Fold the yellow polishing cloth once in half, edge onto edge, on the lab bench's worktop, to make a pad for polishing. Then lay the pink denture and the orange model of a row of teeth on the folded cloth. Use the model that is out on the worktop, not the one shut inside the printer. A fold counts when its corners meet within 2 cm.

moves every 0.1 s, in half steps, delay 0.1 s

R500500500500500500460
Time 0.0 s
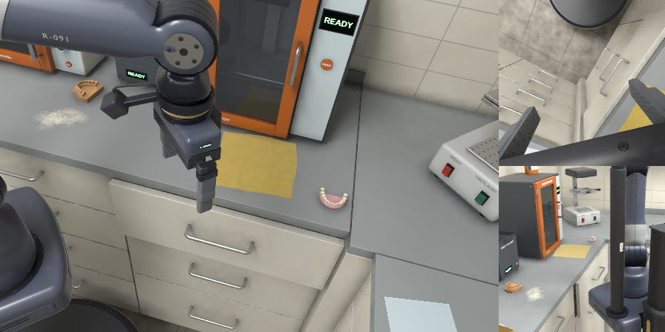C545 R488611347500600500449500586110e406537343

R506508509500496500460
R519522524500488500460
R534540541500478500460
R544554555500470500460
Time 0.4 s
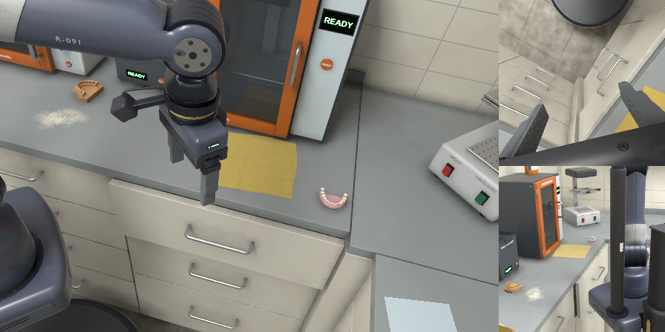C545 R491614350500600500444500583083e409537343

R550562563500466500460
R551562565502466499460
R553564566502464499460
R554566568502464499500
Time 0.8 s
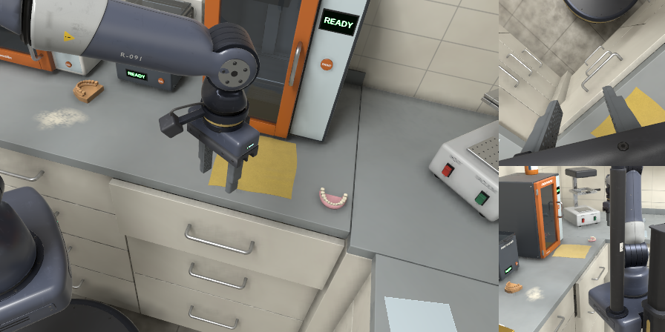C545 R502628364500600500425500566047e424539347

R553566566502464499500
R553564565501466498500
R553564566499466498500
R553564566500464500500
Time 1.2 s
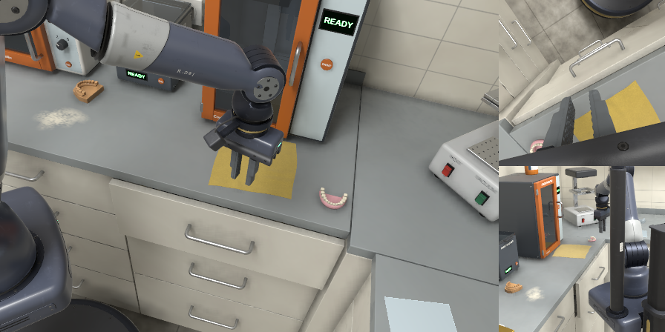C545 R514642379500600500410500544021e440545355

R550560563502466499500
R547560560502468499500
R538548548501472498500
R525532533501482498500
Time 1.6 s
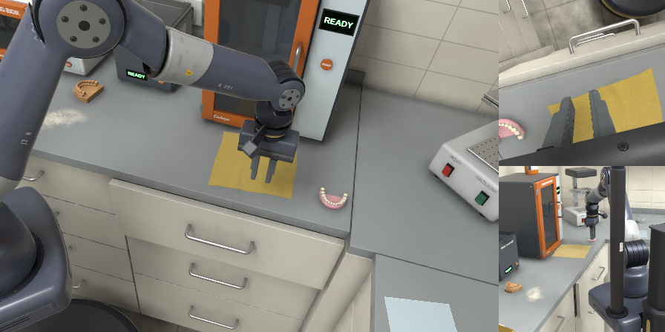C545 R525655392499600500402499520021e455556364

R515516519502490499500
hold
hold
hold
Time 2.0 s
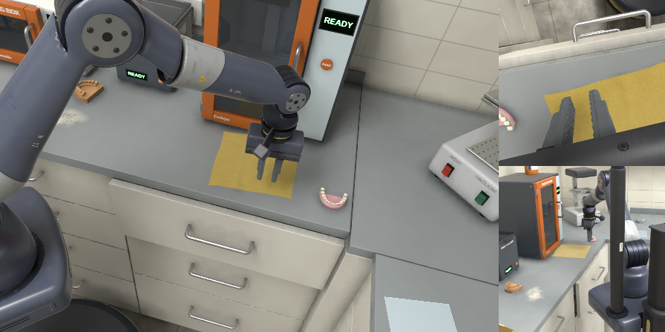C545 R528659396499600500401499513021e460561367

hold
hold
R497498497
R497496497
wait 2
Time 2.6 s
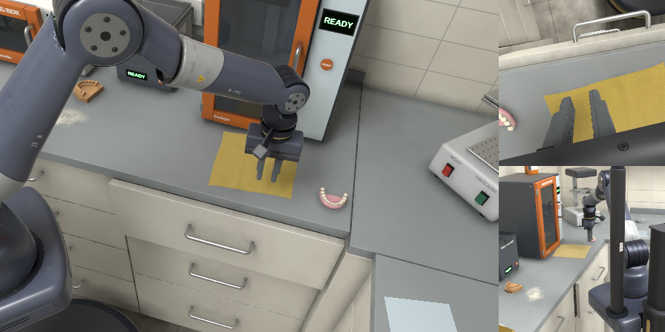C545 R528658396500600500401500513021e460560367

R502502499
R517514502
R535528505
R546542510
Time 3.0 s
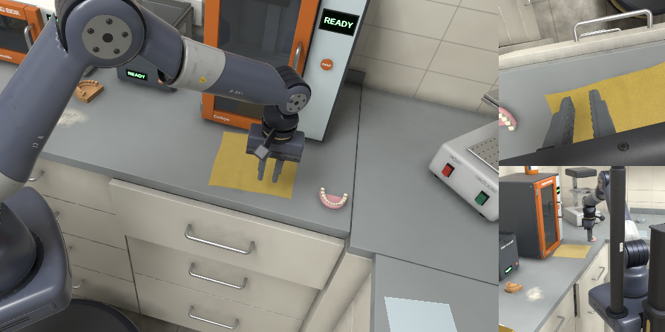C545 R530660396500600500401500513021e461562368

R551550511
R539548508
R523542502
R508530500499500498500
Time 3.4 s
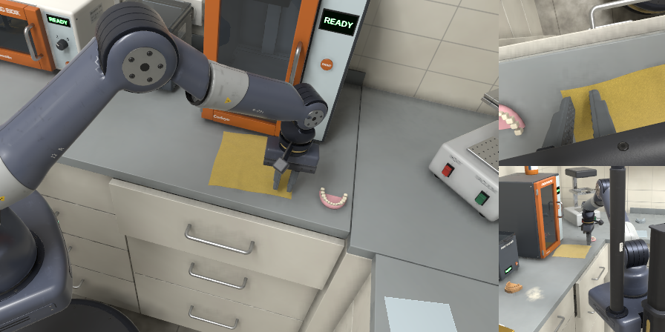C545 R540670398499600500401499513021e470573371

R502522499
R500512500
R498510499500500500497
hold
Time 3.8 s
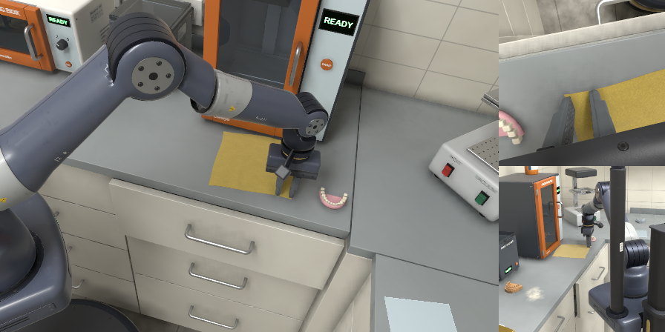C545 R541674399500600500401500513020e472576371

hold
hold
hold
R496510499501500502495
R494508500500500500491
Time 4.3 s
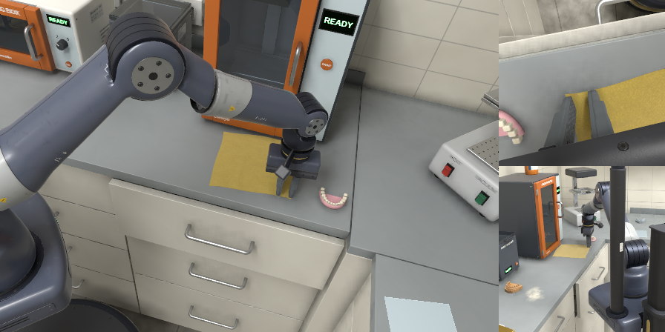C545 R541674399500600500401500513014e472575371

R491508498
R489508499501500502495
R487506499
R489506499
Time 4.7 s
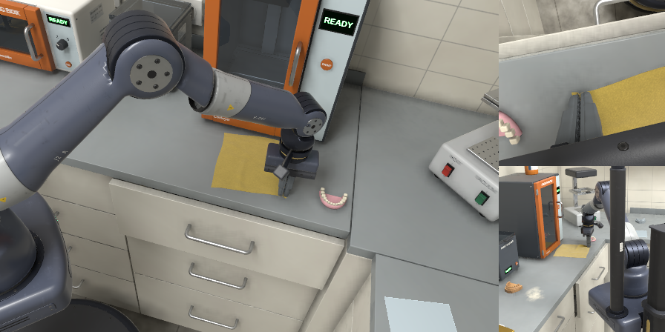C545 R540674399500600500401500513002e472575371

R490506501
R490502501
R485484500
R480466501499500498500
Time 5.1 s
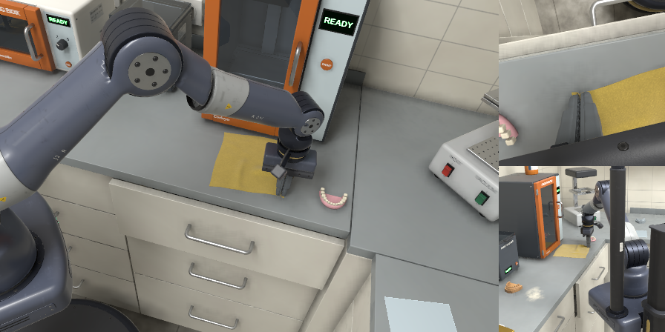C545 R539673399500600500401500513002e471574371

R469456502498500494500
R458458505499500490500
R446468506498500484500
R438480506497500480500
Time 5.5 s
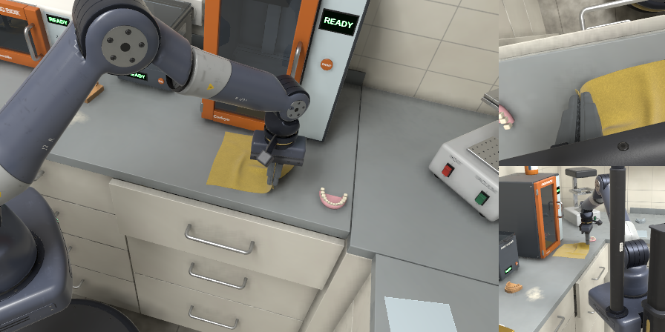C545 R531665400506600499401506513002e464565371

R436490507496500478500
R439496506498500476500
R439500506498500476500
R441502505498500476500
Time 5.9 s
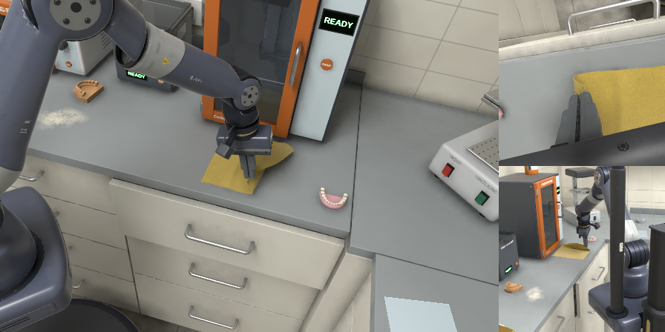C545 R518664402523597497404524513002e450554370

R450508505496500476500
R455514504497500480500
R462516504498500484500
R469514502499500488500
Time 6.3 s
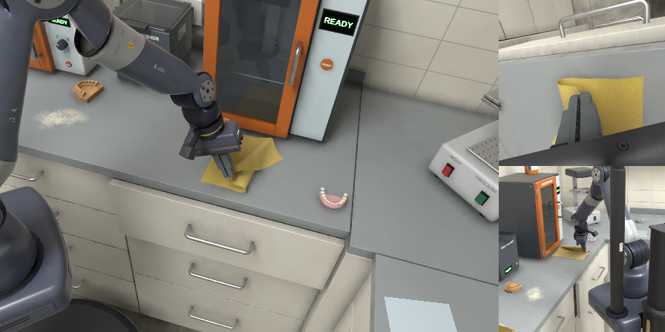C545 R507666403539592495409539512002e441550372

R482510501500500494500
hold
R499500498500500500500
hold
hold
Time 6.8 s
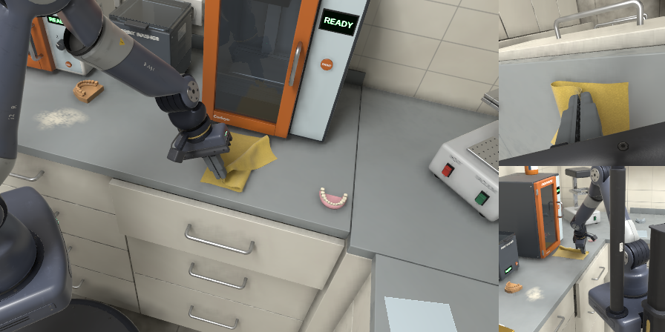C545 R504668404543590494411543512002e439549373

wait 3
R488502501499500498500
R476508502499500496500
R470510504498500494500
R474508503500500494520
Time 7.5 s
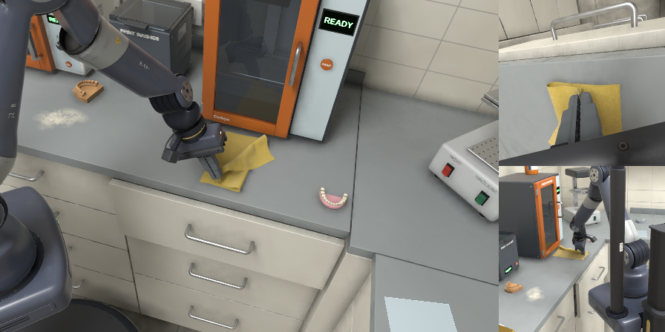C545 R501669404545589494412545512002e438549374

R484504500
R493500498500500500500
R499500498
hold
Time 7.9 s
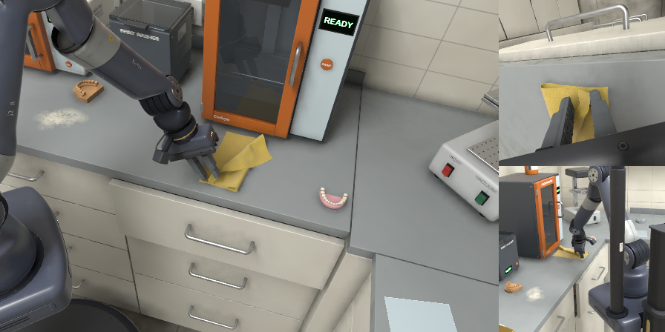C545 R498670405547588494413547512022e436549375

hold
hold
R492478500
R489458505502504501496
R505458517509516504500
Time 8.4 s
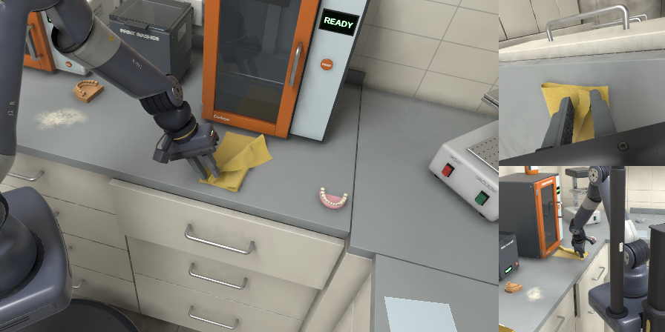C545 R497668405546588494412547512022e435548374

R527470530515530508500
R544482540520538513500
R551490544524540512500
R556492545524542512500
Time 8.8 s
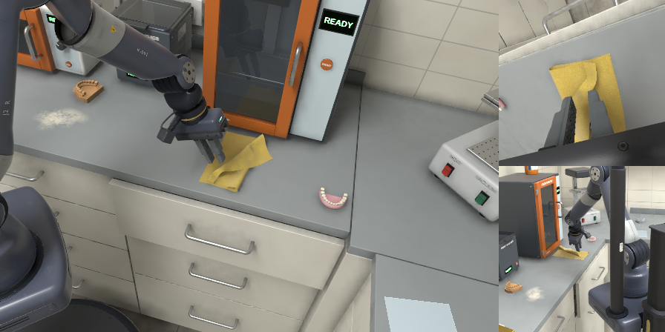C545 R502661411540592495414539533018e435548374

R556494545524542512500
R556494545525544514500
R556494545525544514500
R556492545526542512500
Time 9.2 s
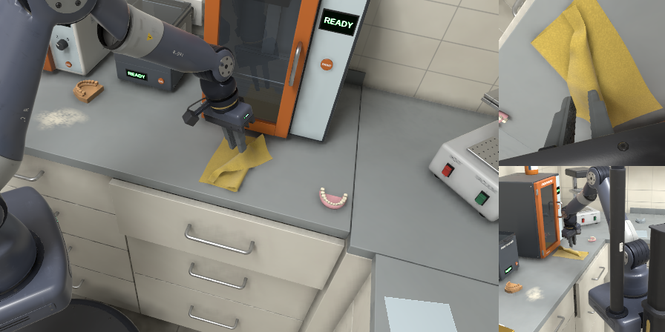C545 R514660421530596500427522565018e445554378

R551492544523540510500
R543494536519534509500
R531496525514524507500
R516496512509512504500
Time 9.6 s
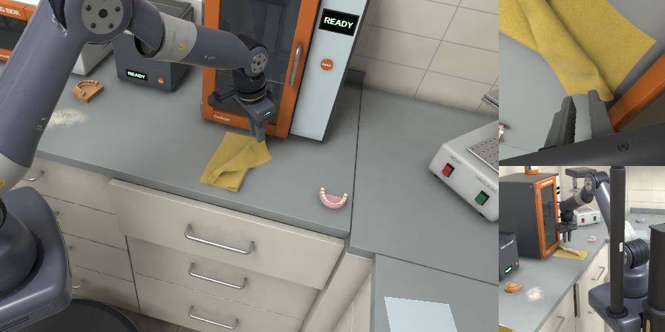C545 R525659431522597509449504586018e453562381

hold
hold
hold
R509514494499506498500
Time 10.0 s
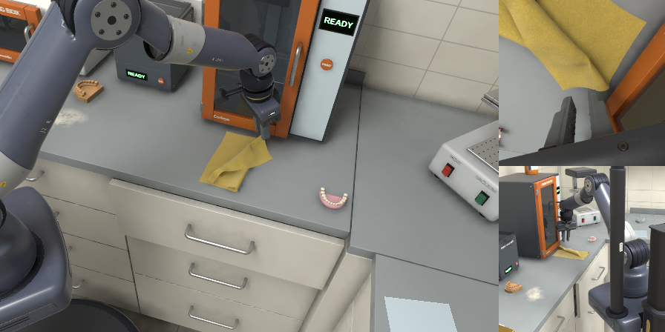C545 R528659433521597511454499589018e455564382

R517532487499512498500
R521544484500512500500
R521546486500512500500
R514540492500508500500
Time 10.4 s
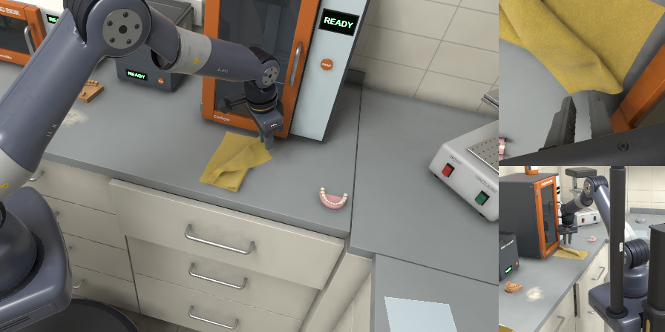C545 R531666431522597509461500592018e458567383

R505532497
R499524498
R498518499
R499510498
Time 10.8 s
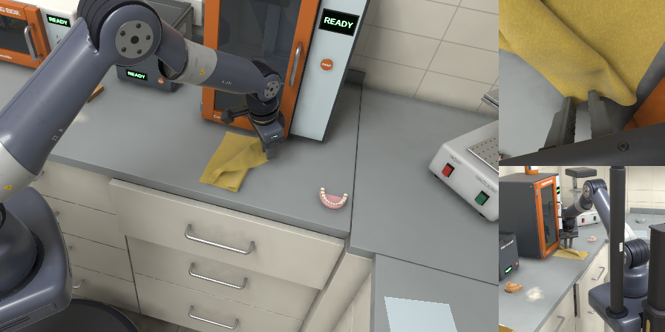C545 R533673430522597509463500593018e461571384

hold
hold
R499506498500500500493
hold
R497506497500500500494
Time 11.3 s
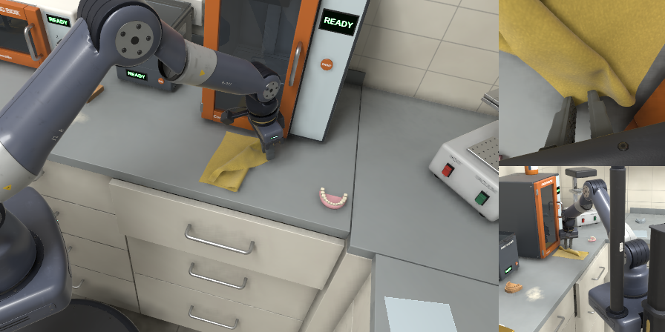C545 R533673430523597509463500593013e461571384

hold
R498506499501500502504
R497506497
R499506496498500501495
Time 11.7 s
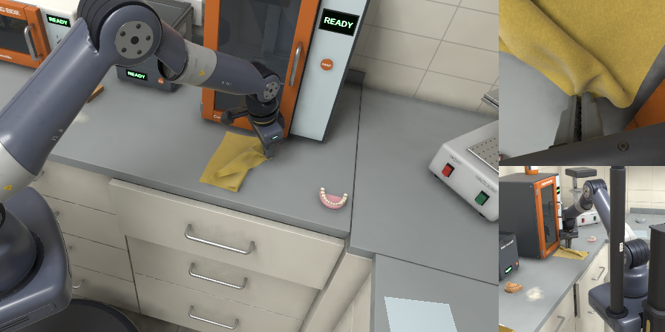C545 R533673430523597509464500593006e461571384

hold
hold
R497506497
hold
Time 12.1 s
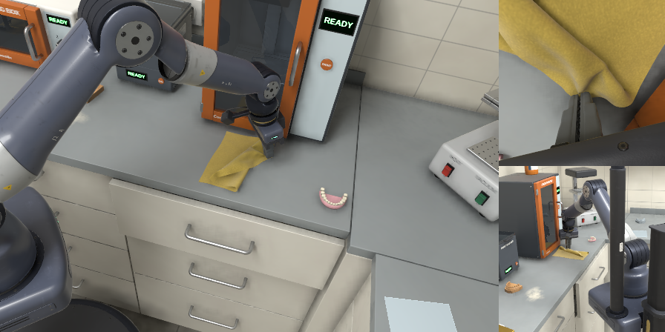C545 R533673430523597509464500593001e461571385

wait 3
R490486501499488496500
R484468509497474490500
R476456517496466486500
R469458523494460485500
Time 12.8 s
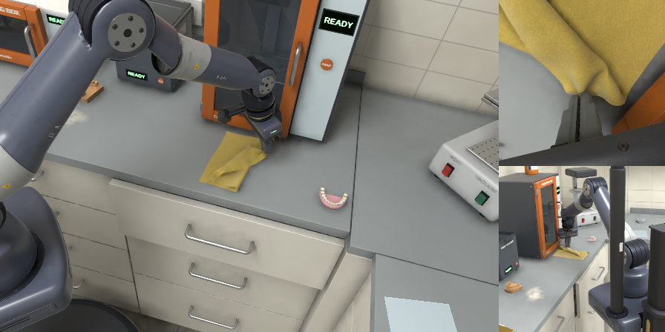C545 R531669432527596510452504588001e459569384

R464468526493456483500
R460478529493452481500
R458488530495452481500
R456496530495454481500
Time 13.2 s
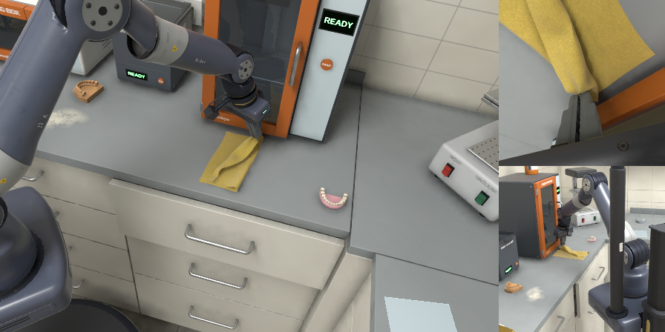C545 R523663438535592516427516566001e451562384

R458506528495456483500
R462510527496460485500
R466512521496464485500
R470512518496470486500
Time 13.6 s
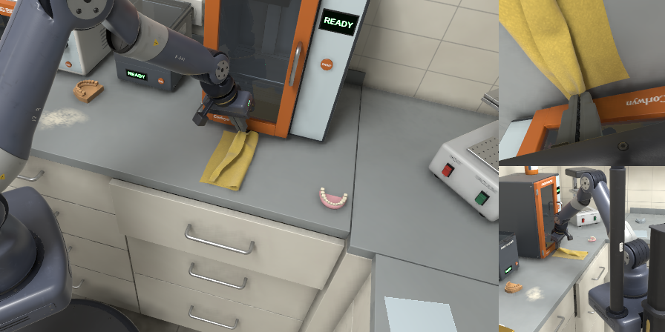C545 R515665445540588524413529540001e446559385

R482508511498482492500
hold
R499498498
hold
R498498499
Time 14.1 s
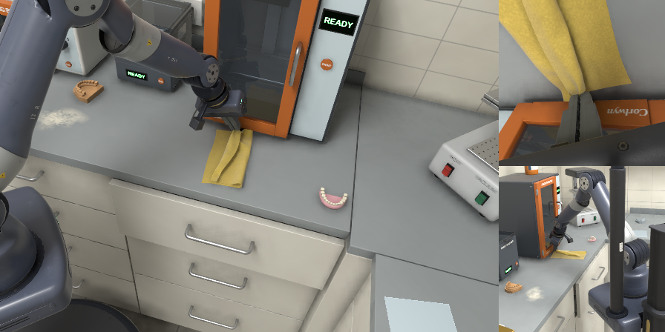C545 R512666447542587528410534529001e444559386

R488504501
R478508504499500498500
R473510507
R473510507499500496500
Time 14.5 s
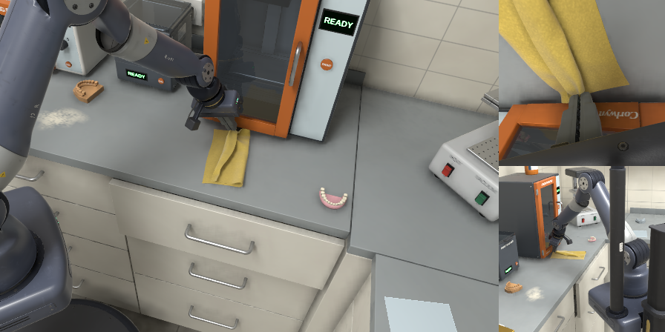C545 R509668448542586527411534529001e443559387

R472510505
R474510505499502498517
R486504502
hold
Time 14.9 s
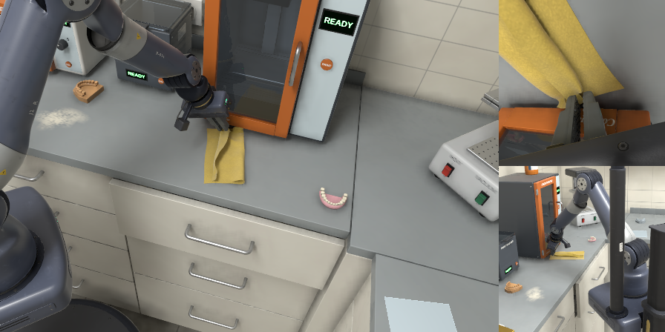C545 R503670450544586527412536530012e441559389

hold
R499500498501500502522
R501502496503498512500
R503502495505494526500
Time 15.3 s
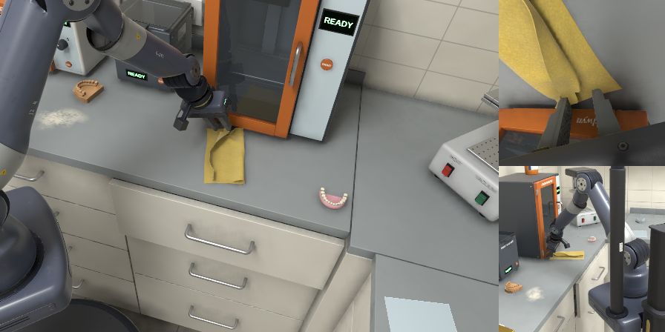C545 R503670450543586527411535530032e441559389

R505502497507492535500
R502504499510492537500
R500502500509494533500
R498500499507494525484
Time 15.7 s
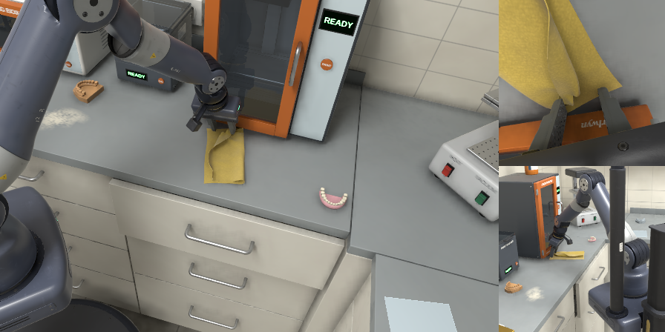C545 R504671449519592534404510526040e447561387

R487500499504496515500
R476500502
R468498503
R468500503
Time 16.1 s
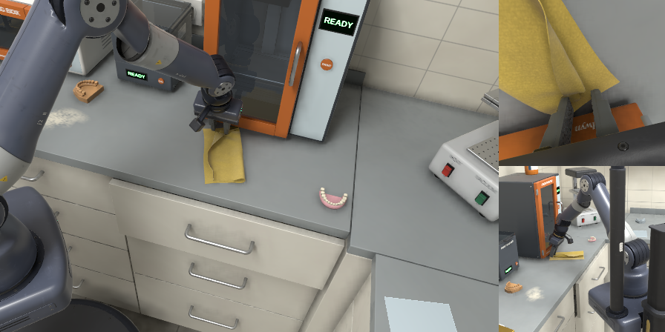C545 R500672450509593536403500524024e449562386

R478506502
R485510500
R491506498
R495504497
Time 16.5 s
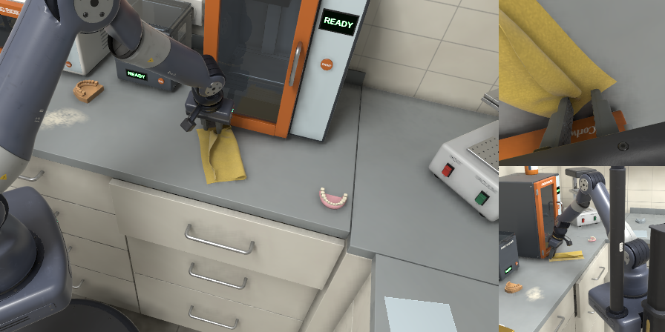C545 R496672450509593536403500524024e447561387

hold
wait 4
R495486491
R496468478499500502475
R503464456492498502500
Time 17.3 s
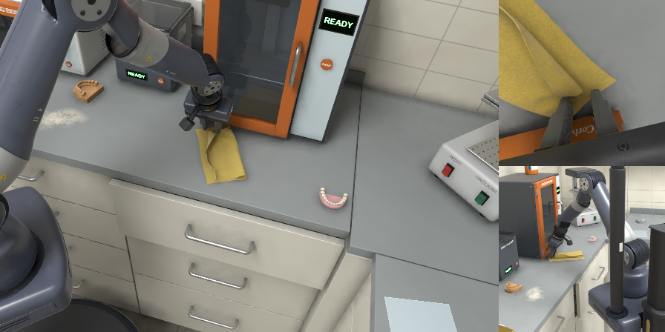C545 R496671449509593536403500524024e446560386

R507476434486498504500
R511486416480496503500
R513492403476494504500
R514496397474494505500
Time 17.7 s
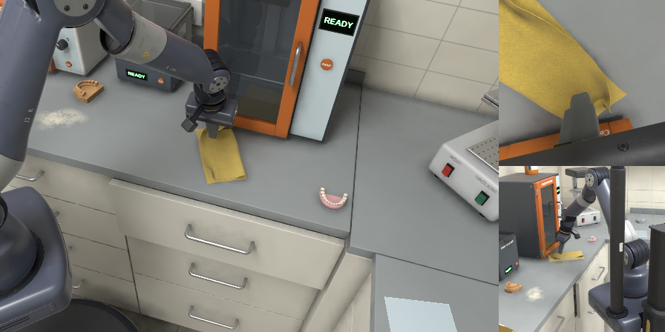C545 R497666434506597525402501522000e445555379

R515496401474496505500
R514496405474496505500
R512498412477496506500
R509498433483496505500
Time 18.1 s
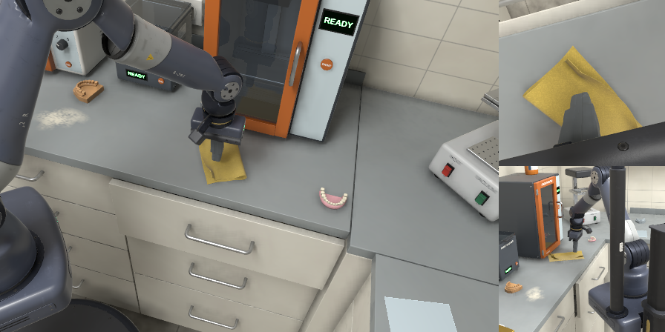C545 R500665413502600507402500518000e446553373

R507498457488498501500
R502498477
hold
hold
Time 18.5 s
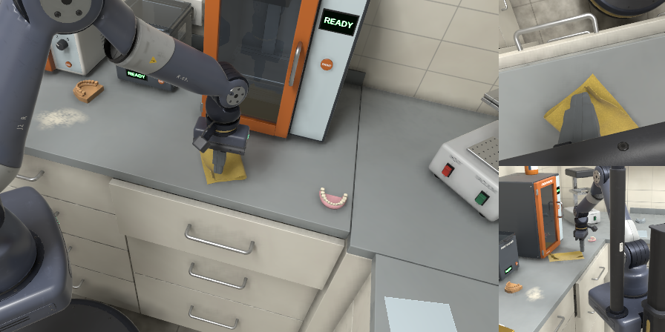C545 R501665405500600500401500517000e447553371

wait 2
R503506503500482500500
R505514509500464500500
R505518511500456500500
R503520512500454500500
